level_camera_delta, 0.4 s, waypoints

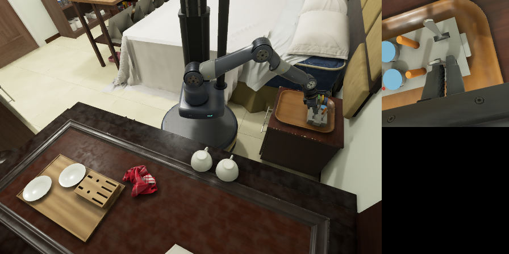R 683 903 857, 45 87 -18, -41 2 -91, 6. Base. Camera 996, -6 75 65, 100 8 0

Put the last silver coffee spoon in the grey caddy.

R499505501500500500501 B500500500
